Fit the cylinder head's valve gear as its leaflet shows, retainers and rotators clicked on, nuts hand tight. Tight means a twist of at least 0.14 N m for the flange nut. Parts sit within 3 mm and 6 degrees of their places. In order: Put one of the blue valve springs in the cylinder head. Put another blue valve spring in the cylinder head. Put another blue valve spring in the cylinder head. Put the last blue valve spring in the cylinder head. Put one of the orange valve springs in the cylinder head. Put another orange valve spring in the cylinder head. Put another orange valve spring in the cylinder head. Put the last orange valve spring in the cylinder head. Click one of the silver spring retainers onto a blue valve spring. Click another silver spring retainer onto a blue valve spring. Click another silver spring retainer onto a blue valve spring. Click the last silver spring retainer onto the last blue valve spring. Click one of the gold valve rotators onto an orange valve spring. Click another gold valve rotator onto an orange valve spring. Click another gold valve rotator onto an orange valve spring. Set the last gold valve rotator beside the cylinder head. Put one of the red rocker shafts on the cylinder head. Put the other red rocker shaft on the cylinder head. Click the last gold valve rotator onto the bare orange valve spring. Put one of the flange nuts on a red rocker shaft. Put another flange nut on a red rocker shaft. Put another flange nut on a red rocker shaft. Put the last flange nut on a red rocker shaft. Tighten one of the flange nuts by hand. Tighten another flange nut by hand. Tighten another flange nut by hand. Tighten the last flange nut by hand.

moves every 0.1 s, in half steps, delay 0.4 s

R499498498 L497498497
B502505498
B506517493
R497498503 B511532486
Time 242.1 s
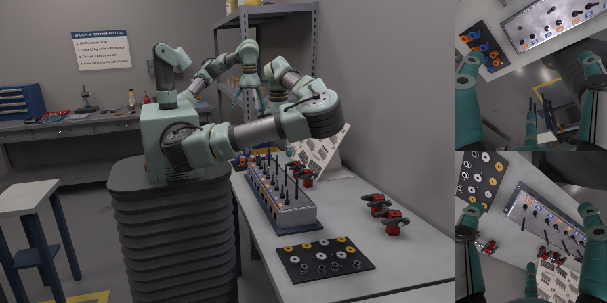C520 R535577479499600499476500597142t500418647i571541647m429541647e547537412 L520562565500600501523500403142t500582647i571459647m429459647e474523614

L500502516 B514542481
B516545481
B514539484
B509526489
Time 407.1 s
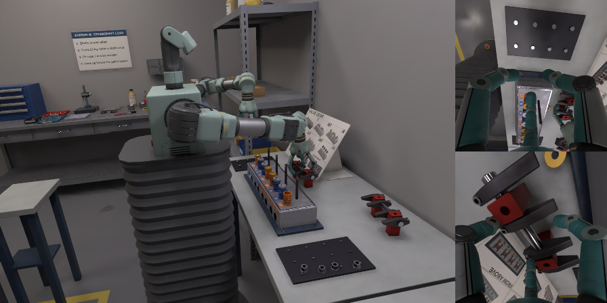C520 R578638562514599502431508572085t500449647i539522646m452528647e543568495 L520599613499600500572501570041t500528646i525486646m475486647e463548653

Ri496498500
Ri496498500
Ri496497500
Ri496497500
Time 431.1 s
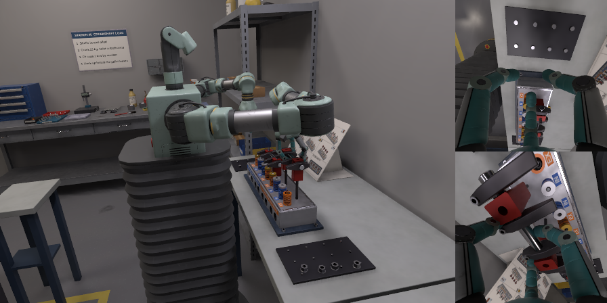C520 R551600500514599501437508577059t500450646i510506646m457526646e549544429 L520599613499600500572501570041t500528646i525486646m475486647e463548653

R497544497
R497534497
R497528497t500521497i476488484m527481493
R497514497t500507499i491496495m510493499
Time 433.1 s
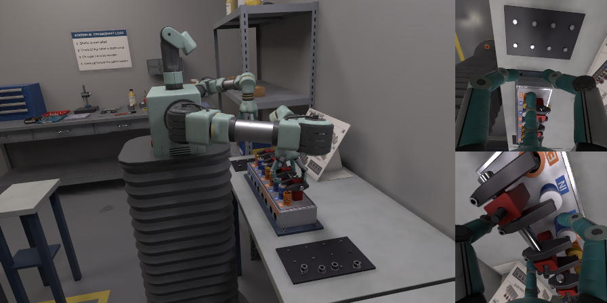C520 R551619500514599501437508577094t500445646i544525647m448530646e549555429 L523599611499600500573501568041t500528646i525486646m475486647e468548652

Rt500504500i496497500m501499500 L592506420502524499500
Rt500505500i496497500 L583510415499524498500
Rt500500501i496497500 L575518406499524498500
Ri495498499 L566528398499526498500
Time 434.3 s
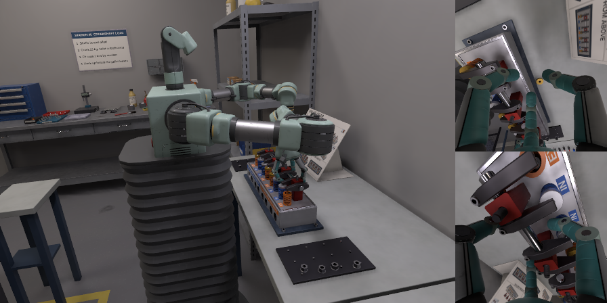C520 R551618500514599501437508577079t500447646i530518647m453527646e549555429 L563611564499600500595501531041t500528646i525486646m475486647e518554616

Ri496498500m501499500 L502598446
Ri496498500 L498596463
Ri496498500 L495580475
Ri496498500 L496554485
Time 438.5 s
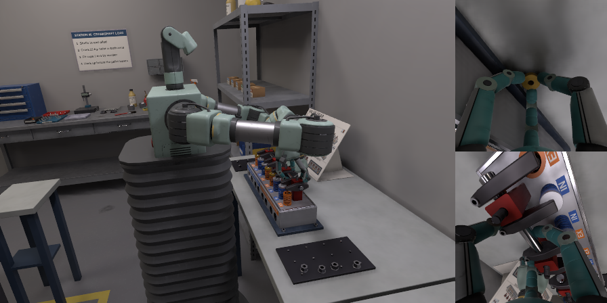C520 R551619499514599501437508577058t500452646i509506646m456527646e549556429 L567651539499600500599501516022t500519645i517491645m484492645e524578595

R497466503 L500472500
R496452501 L500458500
R494426502 L500446500
R496410501 L500440500
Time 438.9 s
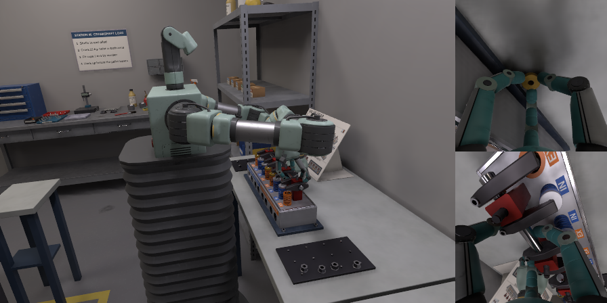C520 R551618500514599501437508577058t500452646i510506646m456527646e549555429 L567650539499600500599501516022t500519645i517491645m484492645e525578595

R496400501i468483473m536476488 L498436501
R497398503 L498434501
R497398503 L498434501
R500404500 L500434500
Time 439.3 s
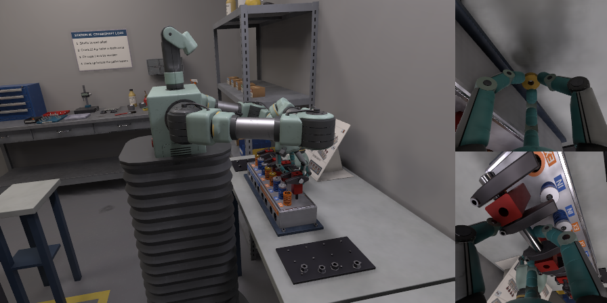C520 R551608500514599501437508577058t500452646i510506646m456527646e549548429 L568642539499600500599501516022t500519645i517491645m484492645e526572596

R507416481 L500436500
R519434458 L501436502
R536460428 L501436502
R548484408 L501436502
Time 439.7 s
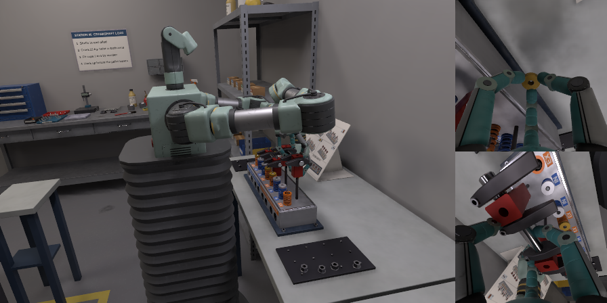C520 R551591500514599501437508577058t500452646i509506646m456527646e548537429 L568631539500600500599500516022t500519645i517491645m484492645e527565597

R553500392 L500438500
R554504390 L500436500e503466497
R552504391 L497434497500502500500e507464489
R550502395 L494430490500506500500e507462486
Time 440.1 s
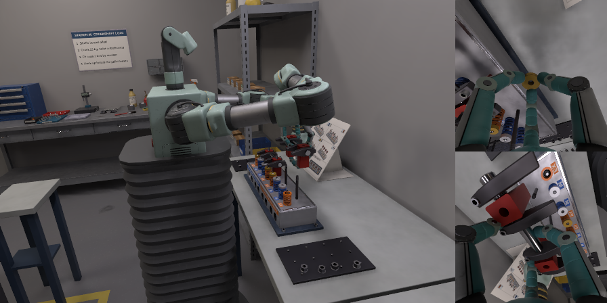C520 R557584489514599501437508577058t500452646i509506646m456527646e543533418 L569620540499600500599501516022t500519645i517491645m484492645e528558598

R550502398 L486436468500518500500
R550504398 L475448445500528500500
R553508395 L464466423500538500500
R553508395 L459480414500542500500
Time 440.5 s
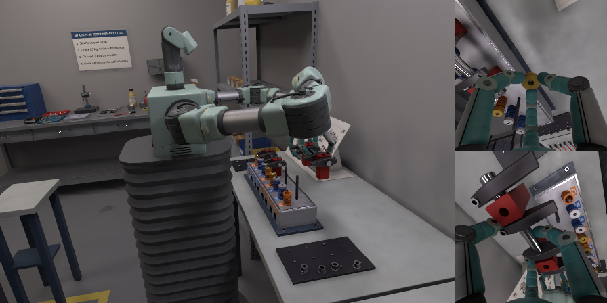C520 R567586469514599501437508577058t500452646i509506646m456527646e534535403 L569609539499600500599501515022t500519645i517491645m484492645e528551597

R551506402 L455490410500544500500
R546502415 L455494410500544500500
R535498436 L455496412500544500500
R524496457 L456498414499544498500
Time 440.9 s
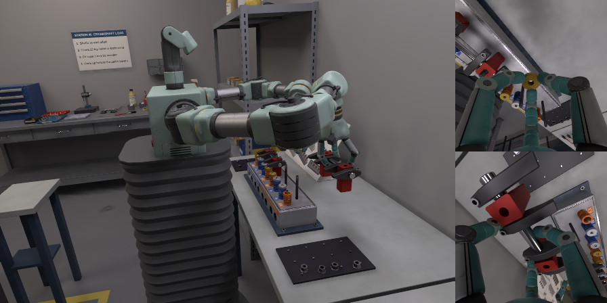C520 R578589450514599501437508577058t500452646i509506646m456527646e526537393 L564602526499600500600501494022t500519645i517491645m484492645e531545589

R509494479 L458498415499544498500t500488494i485510491m515506492
R500492494 L458498415499544498500
L459496414500544500500
L459498414498544501500
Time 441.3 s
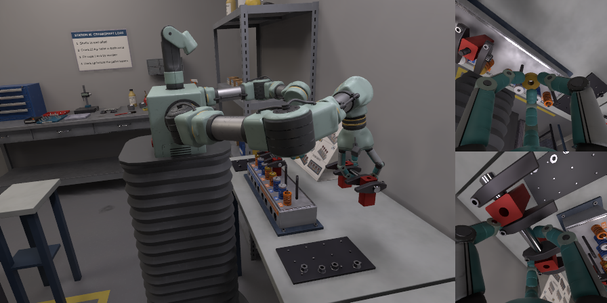C520 R585591437514599501437508577058t500452646i509506646m456527646e523539390 L557601510500600501594501467022t500519645i517491645m484492645e534544577

L459498414498544501500e497502416
L459506417499542498500e495508416
R497490503i469484474m535475488 L462530427499538498500e494526424
L468558443499530498500
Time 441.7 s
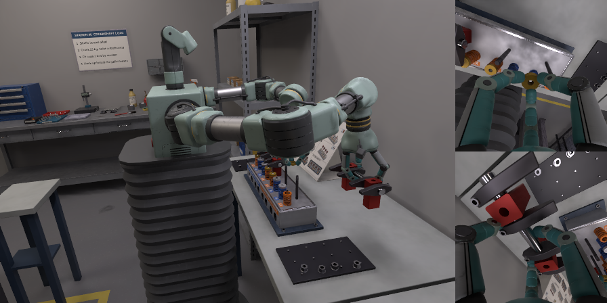C520 R586591435514599501437508577058t500452646i509506646m456527646e523539390 L550602494500600501582501442022t500519644i518491645m485491644e535542563

L480570470
L488562489
L493536501t500489495i483509491m514508493
L495514504
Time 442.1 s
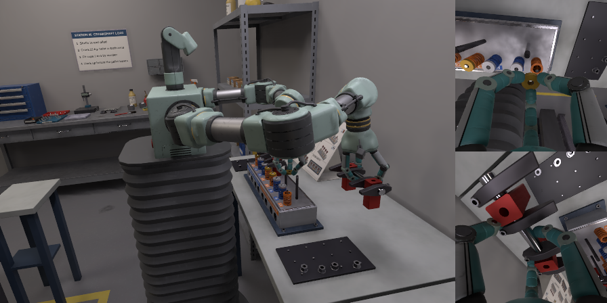C520 R586591435514599501437508577058t500452646i509506646m456527646e523539390 L544607479500600501565501424022t500519644i518491645m485491644e534546550

hold
L497496503500502500500
L496496501
hold
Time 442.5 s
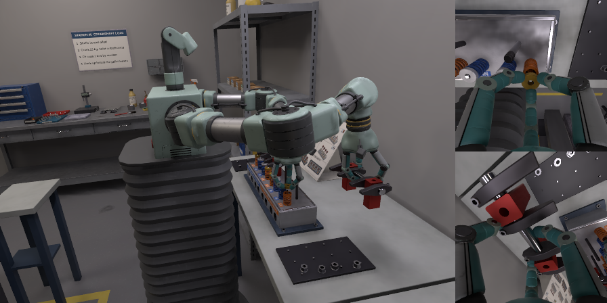C520 R586591436514599501437508577058t500452646i509506646m456527646e523539390 L543615478500600500563500423022t500519644i518491645m485492645e534551548

hold
hold
R495492504 L497496505
R495492507
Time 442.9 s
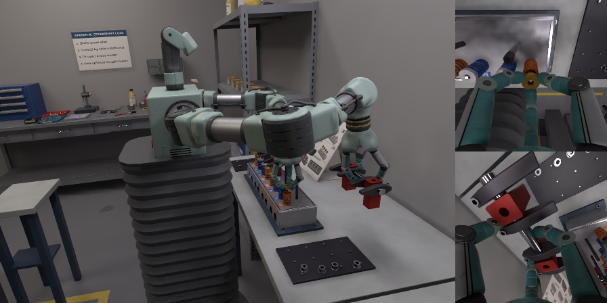C520 R586591435514599501437508577058t500452646i509506646m456527646e523539390 L543615478500600501563500422022t500519644i518491645m485492645e534551548

hold
hold
hold
hold
L494498502
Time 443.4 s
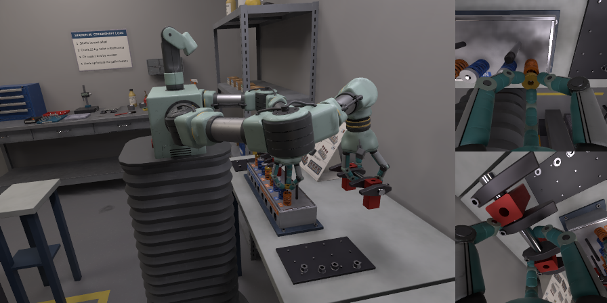C520 R586591436514599501437508577058t500452646i509506646m456527646e523539390 L543615478500600500563500422022t500519644i518491645m485492645e534551548

L493500501
L494502502
L496504501
L497506503
L497508503
L497510503
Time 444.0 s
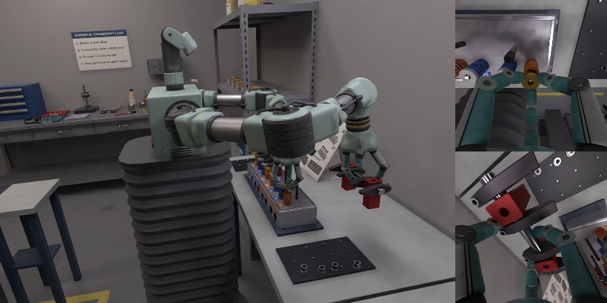C520 R586591436514599501437508577058t500452646i509506646m456527646e523539390 L543616478500600500563500422022t500519644i518491645m485492645e534551548

L497510503
L497510503
L497510503
L497510503
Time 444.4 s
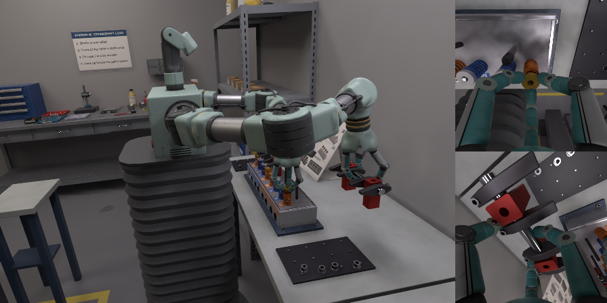C520 R586591436514599501437508577058t500452646i509506646m456527646e523539390 L543617478500600500563500422022t500519644i517490645m485492645e534553548

L497510503
L497510503
L497510503
hold
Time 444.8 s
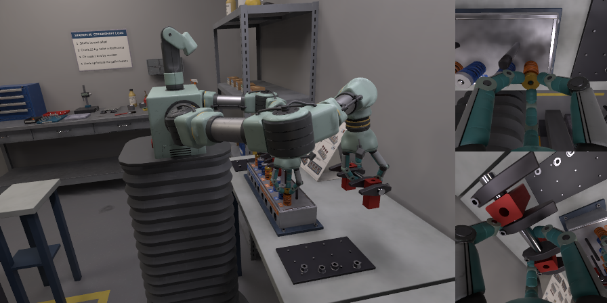C520 R586591436514599501437508577058t500452646i509506646m456527646e523539390 L543620478500600501563500422022t500519644i517490645m484492645e533554548

L497496503
hold
Lt501489495i485510492m515507492
hold
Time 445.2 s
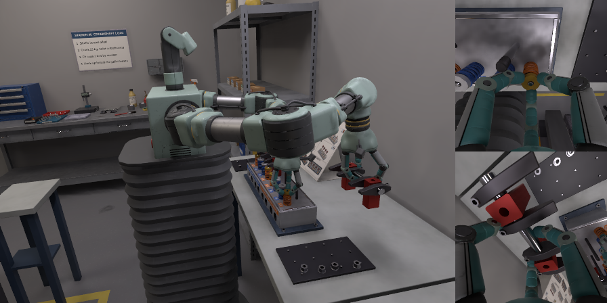C520 R586591436514599501437508577058t500452646i509506646m456527646e523539390 L543621478500600500563500422021t500519644i517490645m484492645e533555548

L497498503
hold
Lt501491496i487509493m512506494
Lt500497499i495503498m505502498
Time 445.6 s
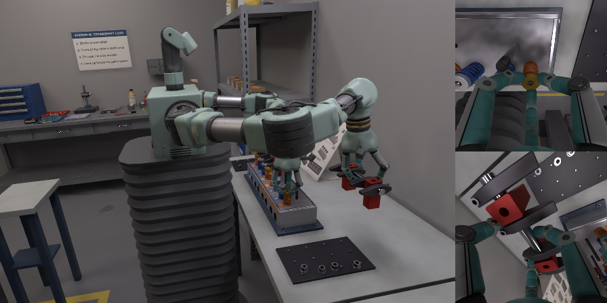C520 R586591436514599501437508577058t500452646i509506646m456527646e524539390 L543621478500600501563500422022t500519644i517490645m484492645e533555548

Rt501527494i469485474m536476487 L498494501t500501500i501500500m499500500
L498476501t500502500i502499500m498499500
L498452504500498500500t500503500i502499500m498499500
L494418515500496500500i502499500
L489400530500490500500t500503501i502498501m496497501
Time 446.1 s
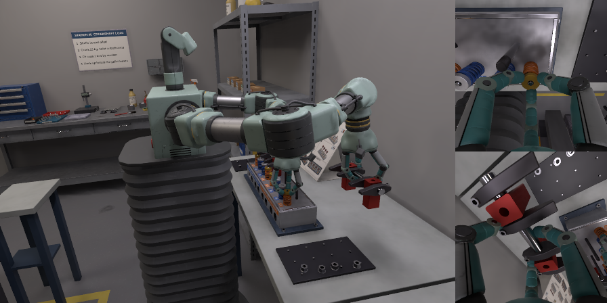C520 R586591436514599501437508577058t500452646i509507646m456527646e523539390 L543621478500600501563500422024t500520645i518490645m483491645e533555548

L483414564500478500500t500503501i503498501m495497501
L480446598500466500500t500504501m496497501
L478476623500458500500t500503501m497498501
L477488631500456500500i502499501e499516623
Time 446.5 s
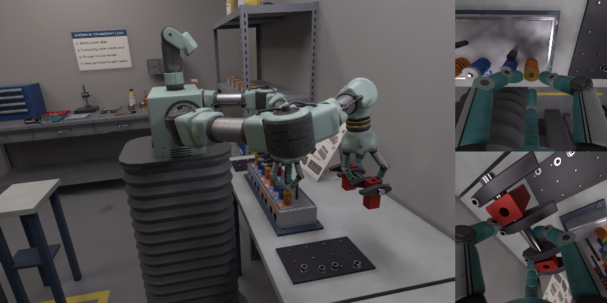C520 R586591436514599501437508577058t500452646i509507646m456527646e523539390 L543609480500600501565500424029t500523645i521488645m481490645e534546550

L476492630500454500500t500501501
R494490502 L472492628501454502500
R488490510 L472490628501454502500
R479490525 L473492630501456502500
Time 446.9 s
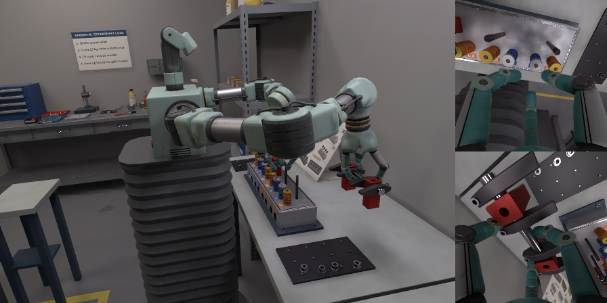C520 R586591436514599501437508577058t500452646i509507646m456527646e523539390 L540602499501600500581499441037t500527646i523487646m477487647e534544570

R469490550 L476494633501456502500
R460490573 L477498631501456502500
R450492589 L479498630501454502500
R445494596 L478496626500454500500
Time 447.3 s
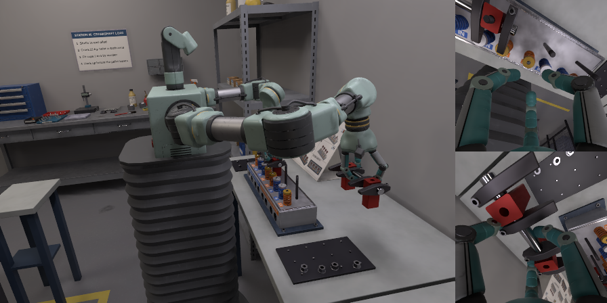C520 R585591437514599501437508577058t500452646i509507646m456527646e523539390 L536601522500600500594500466038t500527647i524486647m477487647e530546592

R442494599 L476494627500454500500
R445494596 L475492628500456500500
R446494598 L475492628501456502500
R446496598 L475492628501456502500
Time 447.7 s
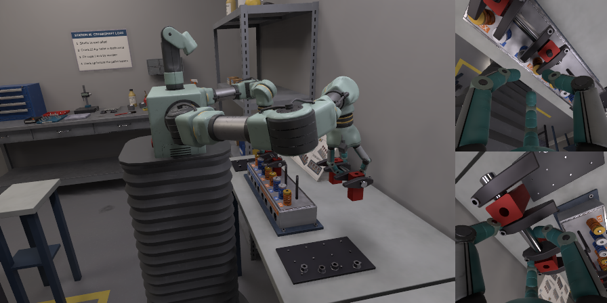C520 R577591452515599501437509577058t500452646i509507646m456527646e527539394 L532601545500600500600500494038t500527647i524486647m477487647e520548614

R445494599 L475492628500454500500
R443494597 L474492631502454499500
R444492594 L473494630502454499500
R444492594 L476496627501456502500
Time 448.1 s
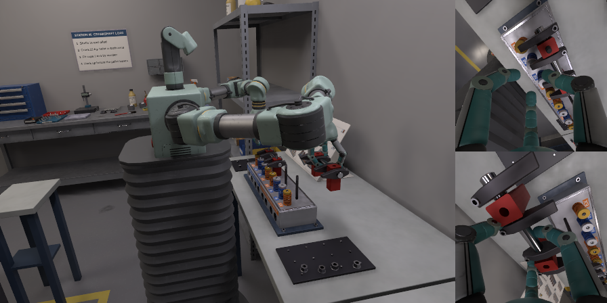C520 R568592469515599501437509577058t500452646i509507646m456527646e535539402 L528600568499600500598501522038t500527647i524486647m477487647e503548633

R450492589 L478498626501456502500
R453494581 L478500623500458500500
R463492562 L482498604502464499500
R472492544 L486498577502472499500
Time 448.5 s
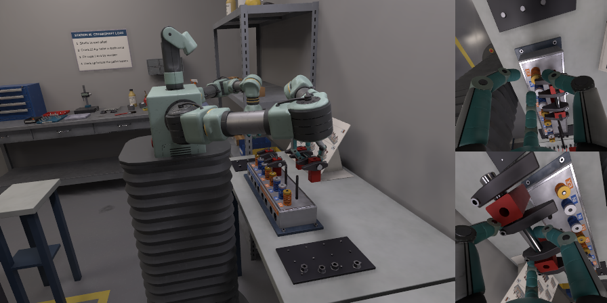C520 R558592486514599501437509577058t500452646i509507646m456527646e543539415 L524599591500600500587500548038t500527647i524486647m477487647e481548647

R485492523 L492496540503484500500
hold
R497492497
hold
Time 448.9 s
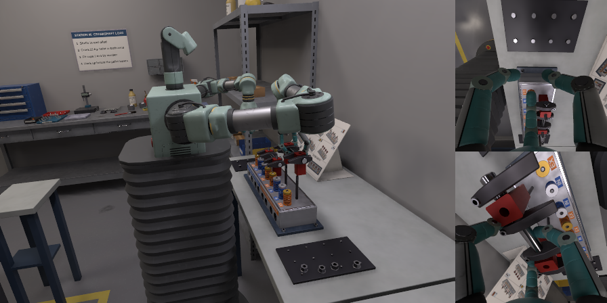C520 R552592499515599501437509577058t500452646i509507646m456528646e548539428 L521600611500600499574501567038t500527647i524486647m477487647e464548653

L497496497500500500500
hold
hold
R497492497
